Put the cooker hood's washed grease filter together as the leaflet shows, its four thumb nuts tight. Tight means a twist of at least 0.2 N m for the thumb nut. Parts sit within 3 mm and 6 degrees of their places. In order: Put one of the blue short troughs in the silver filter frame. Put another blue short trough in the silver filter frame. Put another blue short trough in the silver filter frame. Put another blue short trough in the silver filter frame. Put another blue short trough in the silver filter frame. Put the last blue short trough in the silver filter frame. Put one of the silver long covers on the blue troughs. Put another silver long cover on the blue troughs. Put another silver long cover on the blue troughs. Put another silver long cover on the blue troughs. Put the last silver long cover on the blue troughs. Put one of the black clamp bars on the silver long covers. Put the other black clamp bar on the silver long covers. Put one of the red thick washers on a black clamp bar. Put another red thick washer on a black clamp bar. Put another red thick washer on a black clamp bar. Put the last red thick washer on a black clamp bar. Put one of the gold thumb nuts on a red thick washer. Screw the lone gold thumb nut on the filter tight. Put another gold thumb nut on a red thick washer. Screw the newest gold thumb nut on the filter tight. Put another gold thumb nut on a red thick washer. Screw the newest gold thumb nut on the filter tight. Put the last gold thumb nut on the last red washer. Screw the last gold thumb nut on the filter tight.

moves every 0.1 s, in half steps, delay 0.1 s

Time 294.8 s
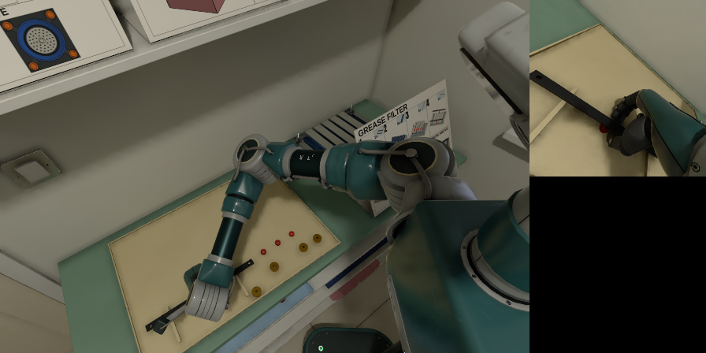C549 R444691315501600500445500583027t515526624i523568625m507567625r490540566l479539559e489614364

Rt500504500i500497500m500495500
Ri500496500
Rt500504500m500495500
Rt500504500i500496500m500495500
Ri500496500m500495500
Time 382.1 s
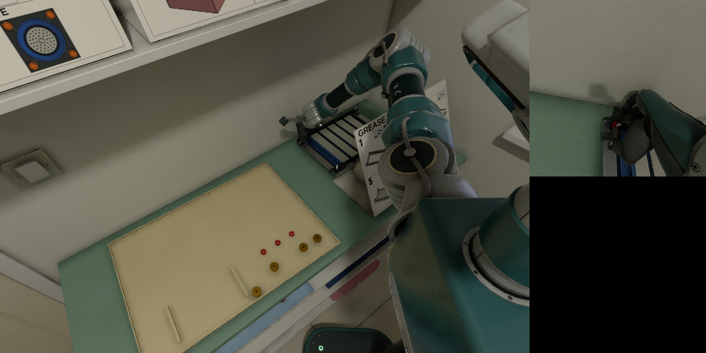C549 R522687463500600501484499599004t518533606i518559608m507544565r490542557l478541552e569577403

Rt500501500i500499500
Rt500499500i500501500
Rt500498500i499502500
Rt500497500i499503500
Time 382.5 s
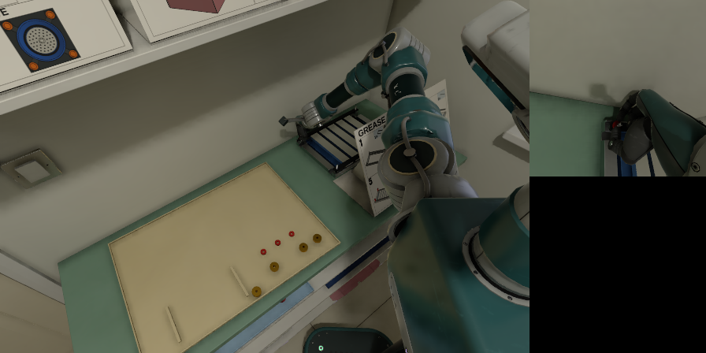C549 R522687463500600501484500599004t518533606i518560608m507544565r490542557l478541552e569577403

R502498498500500500500t500496501i499505500m500500502r500500501l500500501
Rt500497500m500499505r500500502
Rm500500506r500498506l500498505
Rm500500506
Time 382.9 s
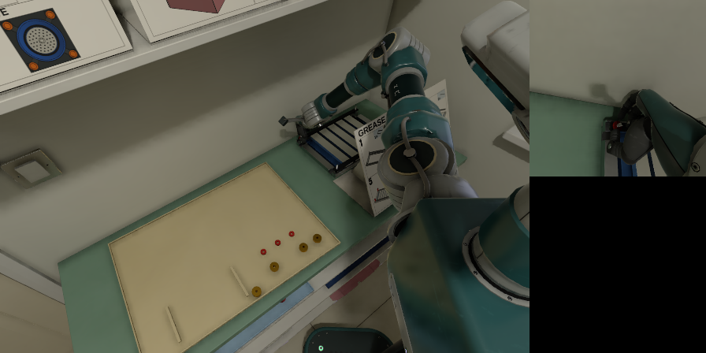C549 R522687463500600500483500599010t518529607i517565608m507543568r490542559l478541553e569577403

Rm500500504r500500504l500500503
Rm500500503r500500502l501500502
Rr500500502
Rl501499503
Rr500500502l500500502
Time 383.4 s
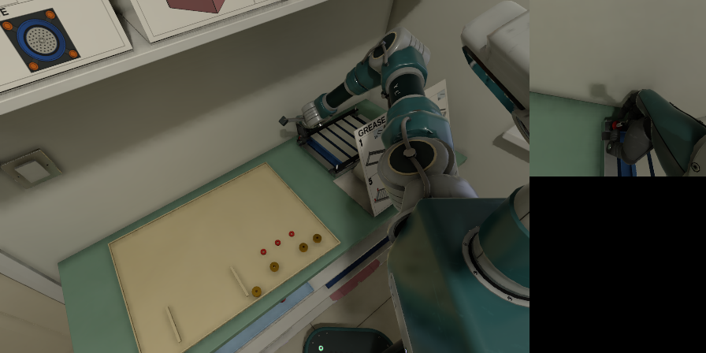C549 R522687463500600500484500599011t518529606i517565608m507544574r490540565l479539559e569577403

Rr500500501l500500501
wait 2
R502492498
R502484498
R504478498
R504472494
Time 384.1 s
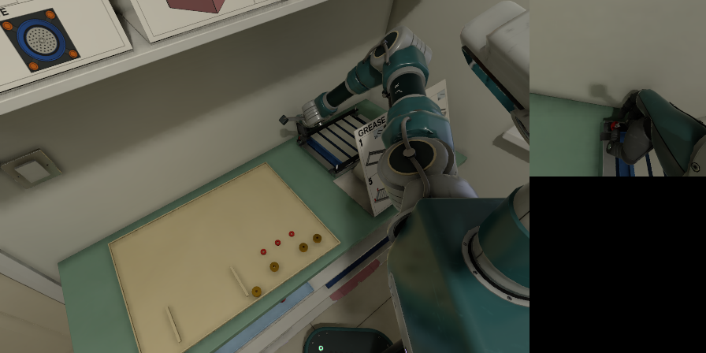C549 R522686464500600501484500599011t518529606i517565608m507544574r490540566l479539560e570576402

R502472488
R498474484
R498482484
R500488488
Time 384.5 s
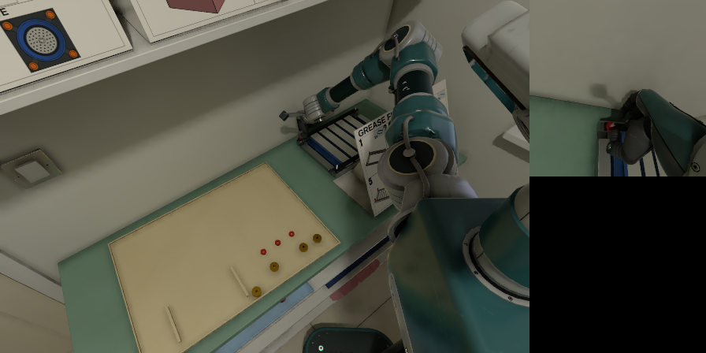C549 R522680462500600501483499599011t518529606i517565608m507544574r490540566l479539560e574573401

hold
R500498496
hold
hold
R494498482t500497500i500502499
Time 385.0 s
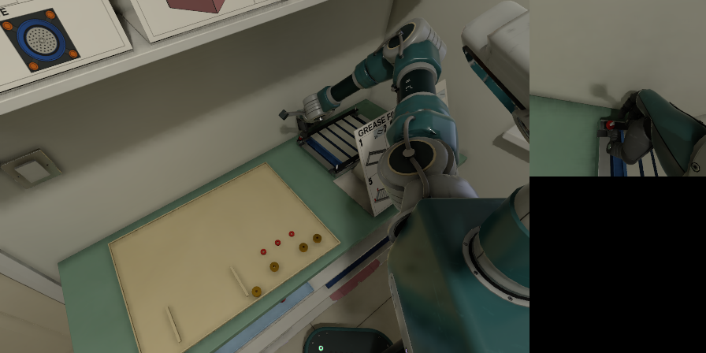C549 R522679461500600500484500599011t518529606i517565608m507544574r490540566l479539560e575572401

R485496462t499497500i499503499
R475494442500498500500i500503500
R467492427
R463490417500498500500e504506500
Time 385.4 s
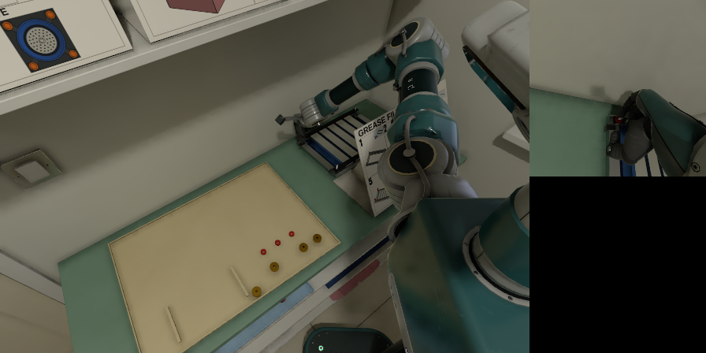C549 R518678452500600500483500598015t517526606i517568608m507544574r490540566l479539560e576571401

R463488415500498500500e504508500
R464490413498498500500e496508502
R464494413e488508504
R464496413500496500500e480510506
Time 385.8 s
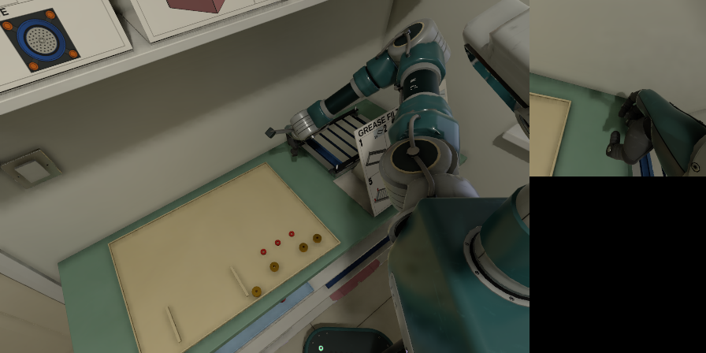C549 R510676434500600500482500598015t517526606i517569608m507544574r490540566l479539560e577572400

R468500411e478512506
R474504410e474516506
R478508410498498498500
R476508408
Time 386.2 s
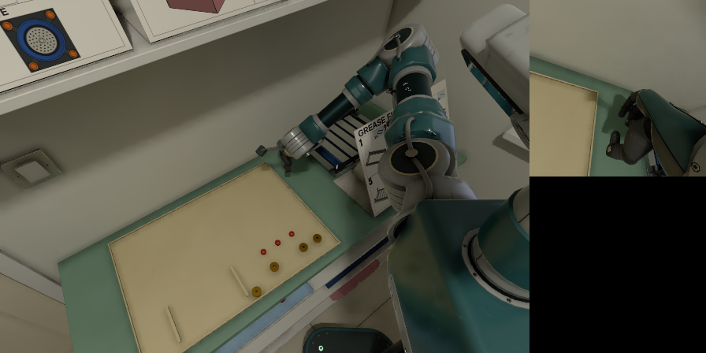C549 R504676416500600501480499598015t517526606i517569608m507544574r490540566l479539560e573575402

R476508408500498500500
R478508408500498500500
R478510408
R478510408500498500500
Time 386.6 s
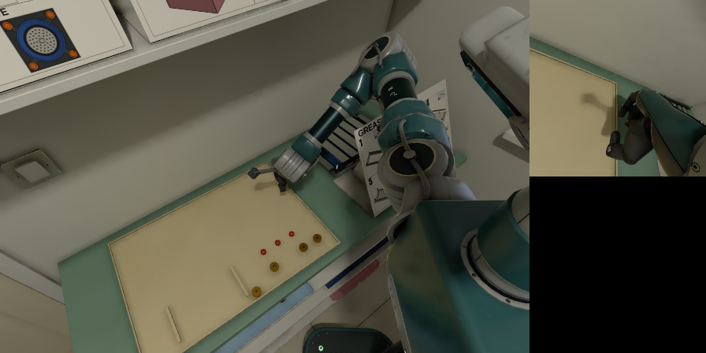C549 R499678397500600500478500598015t517526606i517569608m507544574r490540566l479539560e564579404

R478508408
R480508410500498500500e428532497
R480508408e422534493
R478510408500498500500e418538487
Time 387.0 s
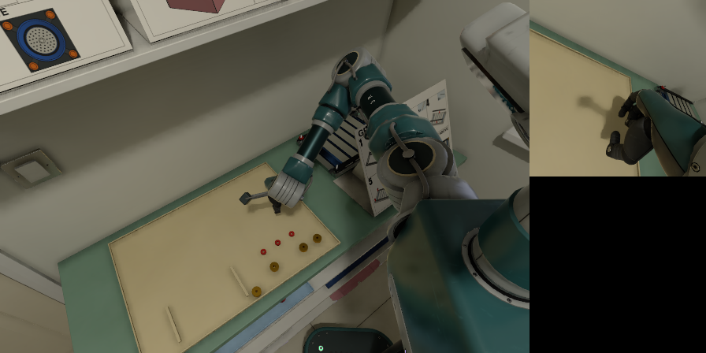C549 R494680378500600500477500597015t517526606i517569608m507544574r490540566l479539560e549587404

R478510408e414542479
R480510410498498500500
R482514412
R483524418500498498500
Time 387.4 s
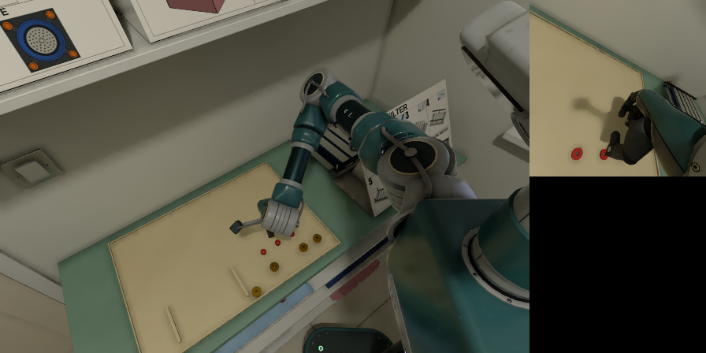C549 R489682359500600500476500597015t517526606i517569608m507544574r490540566l479539560e530596400

R483534428
R487534452
R496528474
R500514490
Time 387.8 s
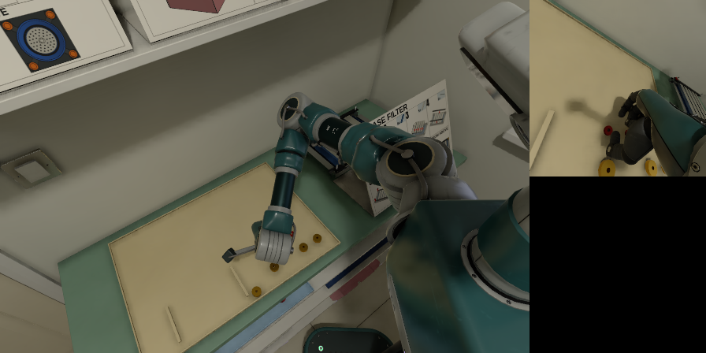C549 R485689346501600500475500597015t517526606i517569608m507544574r490540566l479539560e516606391

R502504496
hold
hold
R502504496
R502510496
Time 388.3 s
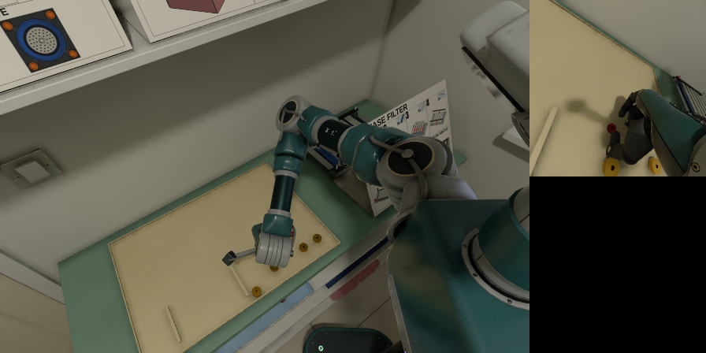C549 R485690345501600500475500597015t517526606i517569608m507544574r490540566l479539560e515607390

R502514496
R502514498
R502514498
R502510496
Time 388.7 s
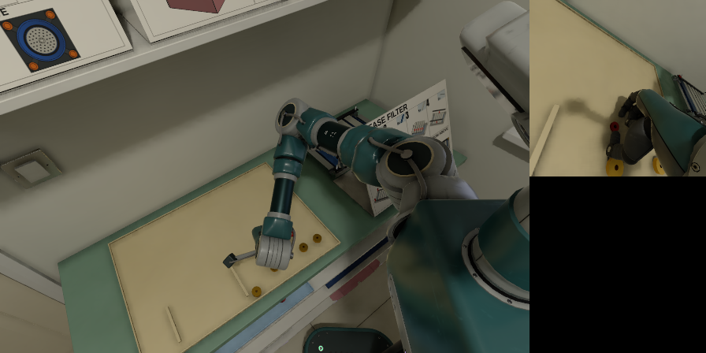C549 R485693345501600500475500597015t517526606i517569608m507544574r490540566l479539560e514609389

R502506496
R502504498
hold
hold
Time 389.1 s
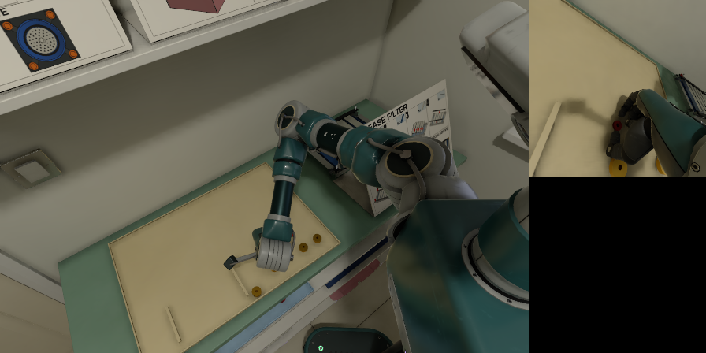C549 R485695345501600500475500597015t517526606i517569608m507544574r490540566l479539560e514609389

hold
hold
hold
R502498500
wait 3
R502500498
R502502498
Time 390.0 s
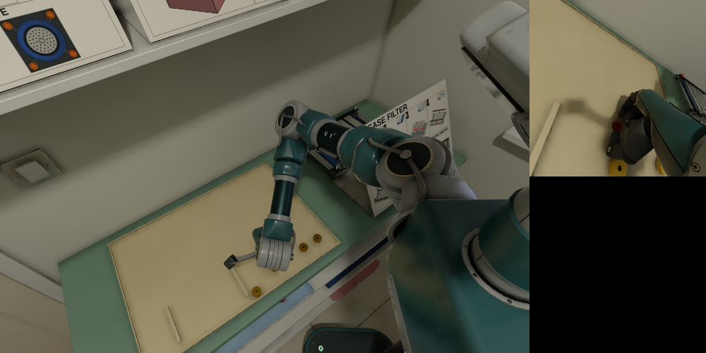C549 R485695345501600500475500597015t517526606i517569608m507544574r490540566l479539560e514609389

R502504498
R502504498
hold
R502500498
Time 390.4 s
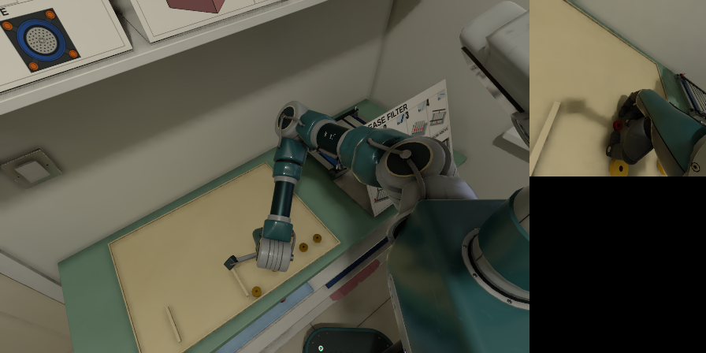C549 R485696345501600500475500597015t517526606i517569608m507544574r490540566l479539560e514610389

R502502498
hold
R502502498
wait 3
Rt501505500i500495500
hold
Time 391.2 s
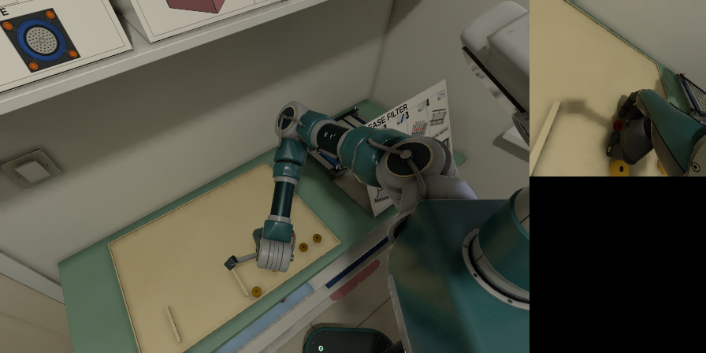C549 R485696345501600500475500597015t517526606i517568607m507544574r490540566l479539560e514610389

hold
Ri500496501
Ri501496501
Rt500501500i501496501
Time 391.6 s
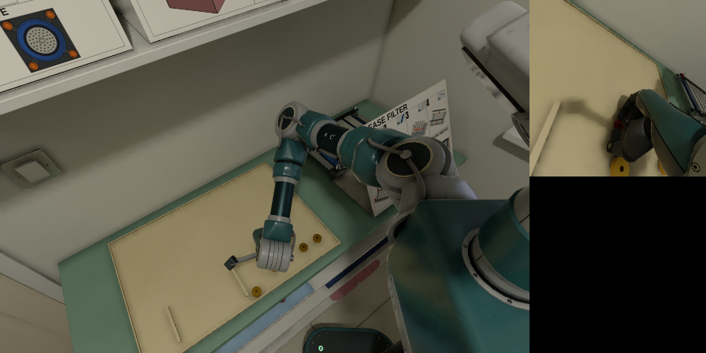C549 R485696345501600500475500597008t518531606i518563607m507544574r490540566l479539560e514610389

Rt500503500i501496500
Rt500504500i500495500
Rt500501499i500499499
Rt500503498i500497498m500500497r500500497l500500498
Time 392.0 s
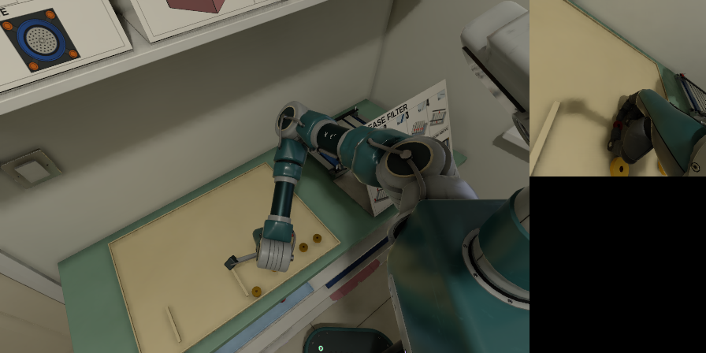C549 R485696345501600500475500597005t518532607i519560608m507544574r490540566l479539560e514610389

hold
Rt500504499i500496499m500500497r500500497l501500497
Rm500500497r500500497
R502500498m500500497r500500497l501501498
